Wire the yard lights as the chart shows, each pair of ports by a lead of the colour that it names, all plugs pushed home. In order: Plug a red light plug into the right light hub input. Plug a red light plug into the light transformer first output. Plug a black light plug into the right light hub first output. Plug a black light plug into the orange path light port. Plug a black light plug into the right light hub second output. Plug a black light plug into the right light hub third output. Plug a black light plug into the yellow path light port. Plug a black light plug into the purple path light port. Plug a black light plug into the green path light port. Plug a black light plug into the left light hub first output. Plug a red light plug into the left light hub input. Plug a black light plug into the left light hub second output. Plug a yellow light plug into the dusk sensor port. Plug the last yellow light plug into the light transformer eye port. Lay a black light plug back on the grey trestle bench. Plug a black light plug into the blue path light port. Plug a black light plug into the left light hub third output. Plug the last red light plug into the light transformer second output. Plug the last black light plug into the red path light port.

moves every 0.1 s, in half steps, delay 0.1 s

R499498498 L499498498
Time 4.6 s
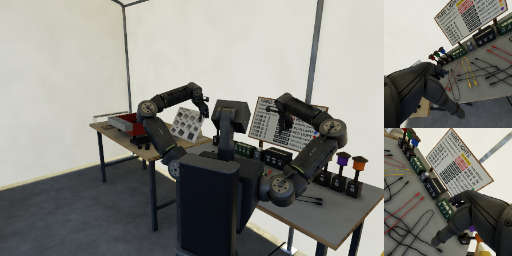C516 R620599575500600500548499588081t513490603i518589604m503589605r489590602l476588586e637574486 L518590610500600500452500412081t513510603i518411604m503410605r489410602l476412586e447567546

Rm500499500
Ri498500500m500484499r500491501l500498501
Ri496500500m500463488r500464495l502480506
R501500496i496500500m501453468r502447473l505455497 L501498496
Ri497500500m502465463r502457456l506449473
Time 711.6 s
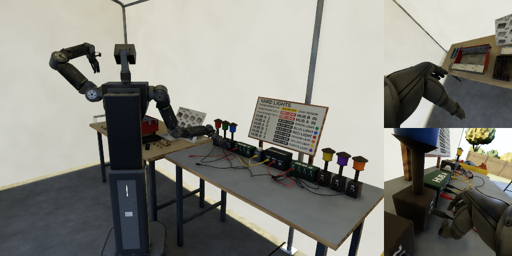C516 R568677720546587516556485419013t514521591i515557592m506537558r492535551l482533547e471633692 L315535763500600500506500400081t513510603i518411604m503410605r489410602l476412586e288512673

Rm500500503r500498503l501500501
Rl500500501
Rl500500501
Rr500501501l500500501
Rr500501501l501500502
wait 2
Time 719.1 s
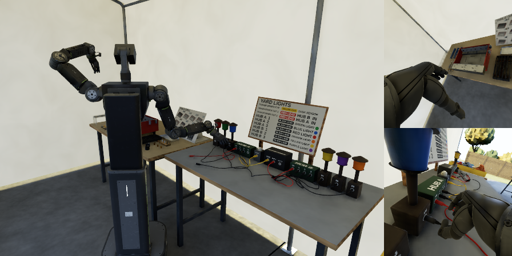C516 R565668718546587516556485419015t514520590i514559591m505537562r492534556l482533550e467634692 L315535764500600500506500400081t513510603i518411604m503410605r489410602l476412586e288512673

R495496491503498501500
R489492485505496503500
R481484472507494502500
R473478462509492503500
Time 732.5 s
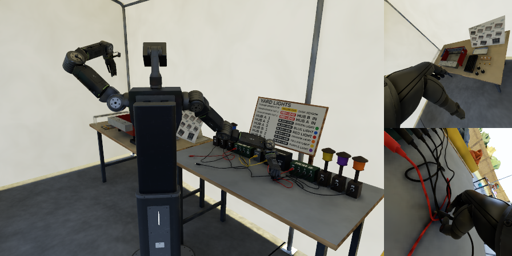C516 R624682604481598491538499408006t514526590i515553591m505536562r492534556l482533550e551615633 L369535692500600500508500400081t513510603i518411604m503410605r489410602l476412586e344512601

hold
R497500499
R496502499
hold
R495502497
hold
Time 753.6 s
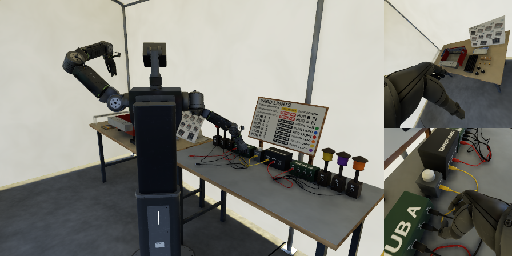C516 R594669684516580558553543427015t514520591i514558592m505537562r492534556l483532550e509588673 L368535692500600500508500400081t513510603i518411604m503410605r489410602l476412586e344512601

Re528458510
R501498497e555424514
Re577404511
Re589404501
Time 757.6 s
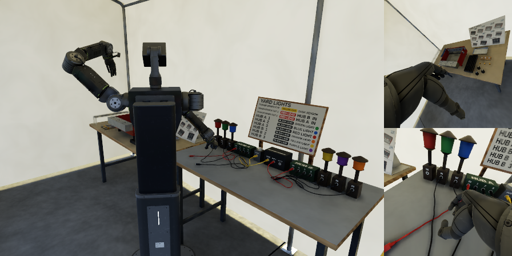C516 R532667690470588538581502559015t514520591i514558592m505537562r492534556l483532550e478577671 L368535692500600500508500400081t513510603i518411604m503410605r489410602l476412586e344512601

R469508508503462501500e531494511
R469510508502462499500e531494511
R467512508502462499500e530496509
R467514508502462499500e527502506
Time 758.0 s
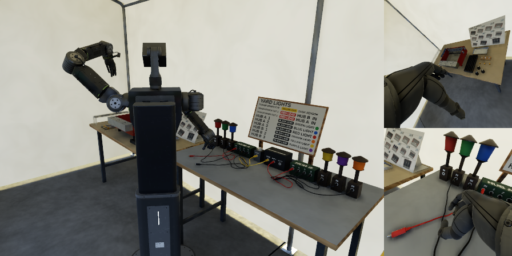C516 R524668692462587530563501578015t514520591i514558592m505537562r492534556l483532550e484576673 L368535692500600500508500400081t513510603i518411604m503410605r489410602l476412586e344512601

R467516508503462501500e520506504
R469516508503462501500e518510503
R468518506501462502500e515512502
R468518506501462502500e513510502
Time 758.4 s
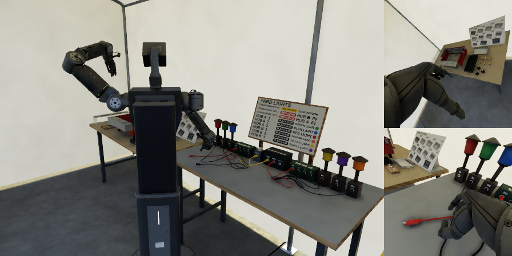C516 R518671693456587521543500590015t514520591i514558592m505537562r492534556l483532550e487577674 L368535692500600500508500400081t513510603i518411604m503410605r489410602l476412586e344512601

R468518506501462502500e513510502
R468518506501462502500e515512500
R473518507500464500500e513510500
R475516508500468500500e513508500
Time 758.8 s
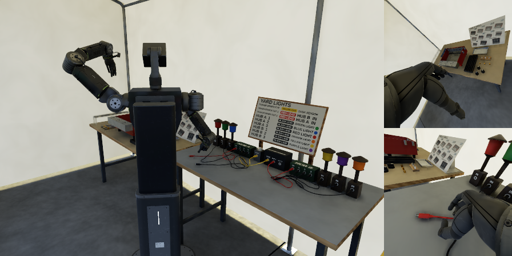C516 R513674694452587512524500597015t514520591i514558592m505537562r492534556l483532550e489579674 L368535692500600500508500400081t513510603i518411604m503410605r489410602l476412586e344512601

R483514505500476500500e511508501
R489508504501482502500e509506501
R494506500501488502500e506506500
Re504504501
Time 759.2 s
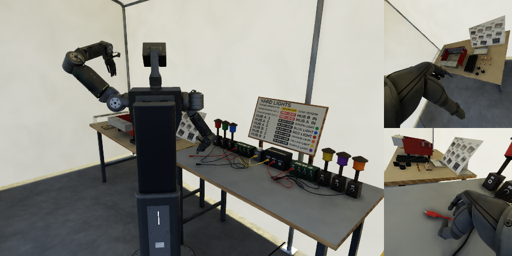C516 R509677695450587504508500600015t514520591i514558592m505537562r492534556l483532550e491580674 L368535692500600500508500400081t513510603i518411604m503410605r489410602l476412586e344512601

hold
hold
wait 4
R504500501
hold
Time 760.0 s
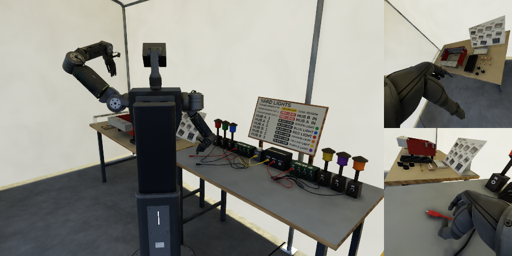C516 R509677695450586503505500600015t514520591i514558592m505537562r492534556l483532550e491581674 L368535692500600500508500400081t513510603i518411604m503410605r489410602l476412586e344512601

hold
hold
R499498498
R494498500502496499500
R488500502502492499500
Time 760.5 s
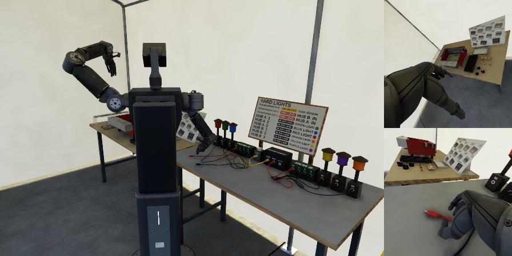C516 R509677695450586503505500600015t514520591i514558592m505537562r492534556l483532550e492581674 L368535692500600500508500400081t513510603i518411604m503410605r489410602l476412586e344512601

R479504507500488500500e495500497
R472508511500484500500e493500498
R467516515500480500500e492508496
R465524515502480499500e492518494
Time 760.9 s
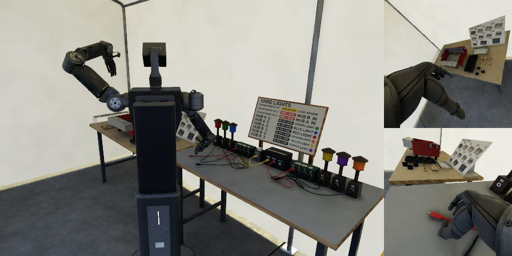C516 R505678697450587499497499600015t514520591i514558592m505537562r492534556l483532550e490581674 L368535692500600500508500400081t513510603i518411604m503410605r489410602l476412586e344512601

R472530511502486499500
R482532504
R491528499500498500500
R497522497
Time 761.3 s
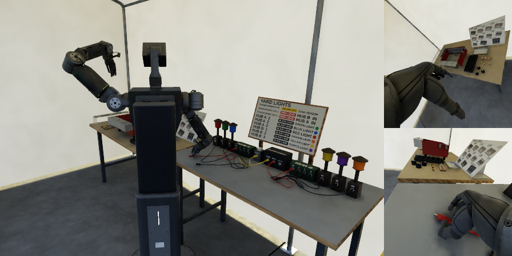C516 R500683698450587496489499599015t514520591i514558592m505537562r492534556l483532550e490584673 L368535692500600500508500400081t513510603i518411604m503410605r489410602l476412586e344512601

hold
hold
hold
hold
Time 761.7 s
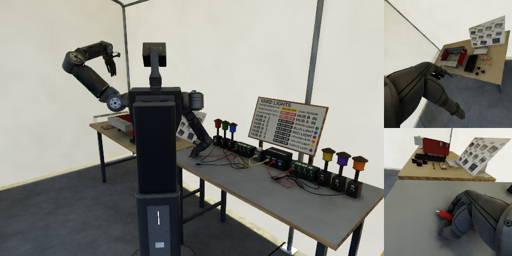C516 R500686698450587495489499599015t514520591i514558592m505537562r492534556l483532550e490587672 L368535692500600500508500400081t513510603i518411604m503410605r489410602l476412586e344512601

R501500497
hold
R501502497
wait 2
R502502499
Rt500505500i500495500
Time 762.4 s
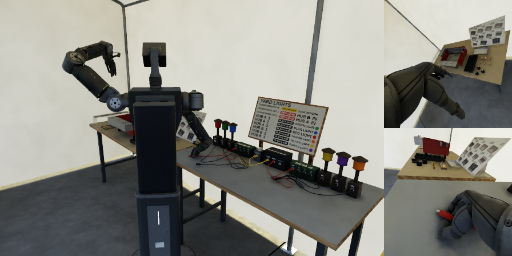C516 R500686698450587495489499599015t514520591i514558592m505537562r492534556l483532550e490587672 L368535692500600500508500400081t513510603i518411604m503410605r489410602l476412586e344512601

hold
Ri500495500
Ri501495500
Rt500502500i501495500
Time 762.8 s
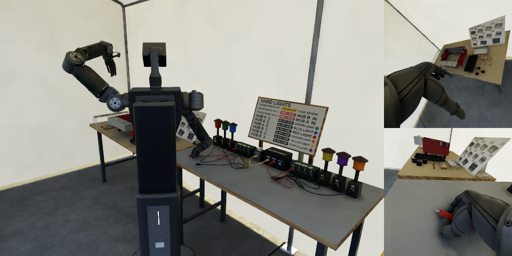C516 R500687698451587495489499599008t514524591i515553592m506537562r492534556l483532550e490587672 L368535692500600500508500400081t513510603i518411604m503410605r489410602l476412586e344512601

Rt500502500i501495500
Rt500503500i500495500
Rt500500499i500499500
R501500497t500501499i500498498r500500499
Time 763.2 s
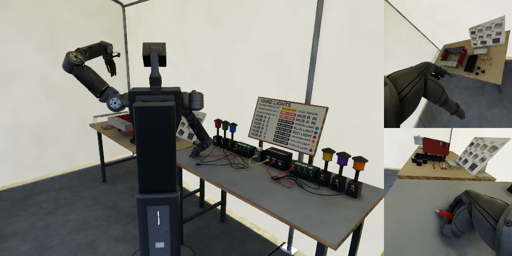C516 R500687698451587495489499599004t515526591i515548592m506537562r492534556l483532550e490587672 L368535692500600500508500400081t513510603i518411604m503410605r489410602l476412586e344512601

Rt500504498i501495497m500500497r500500497l500501498
Ri501496497l500500498
R501500497t500503499i500497499l500500498
R501502497m500500497r500500498l500500498
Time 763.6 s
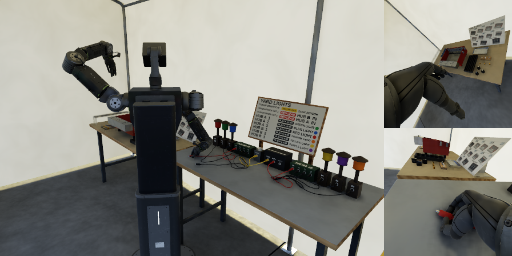C516 R500687698451587495489499599004t514526590i516547591m506537560r492534553l482533548e490587672 L368535692500600500508500400081t513510603i518411604m503410605r489410602l476412586e344512601

Rr500500498
Rm500500497r500500498
Ri501496498r500501498l500501499
Rt501504499i501495498m500500498l500501499
Rm500500498r500501498l500501498
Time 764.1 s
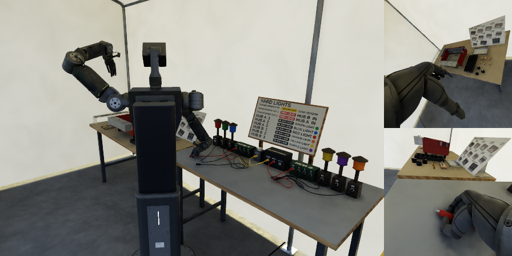C516 R500687698451587496489499599004t515526590i515548591m506537556r492534550l482534546e490588672 L368535692500600500508500400081t513510603i518411604m503410605r489410602l476412586e344512601

Rt500505498i501494497m500500498r500500498
Rt500506498r500501498l500501498
Ri501494497m500501498
Rr499501499
Rr499501499
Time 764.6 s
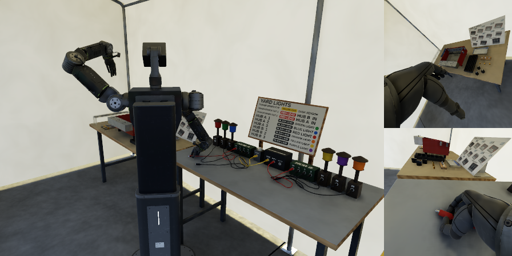C516 R500687698451587495489499599004t515526590i515547591m506538553r492536548l482535543e490588672 L368535692500600500508500400081t513510603i518411604m503410605r489410602l476412586e344512601

hold
R502496499
R502488499
R502478499t500505498
R501466497t501503499i501497498
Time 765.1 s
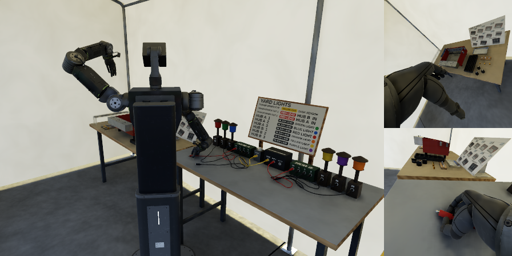C516 R500686698451587495489499599004t514526590i515547591m506538553r491536547l482535543e490587672 L368535692500600500508500400081t513510603i518411604m503410605r489410602l476412586e344512601

R506456498500502500500t500502499i500497499m500499502r500499501l500500501e494464508
R516450499500506500500e502458512
R530450501500510500500m500499503r500499502l501499501e512458513
R544456501501516502500t500503499i501496498l501499501e523464512
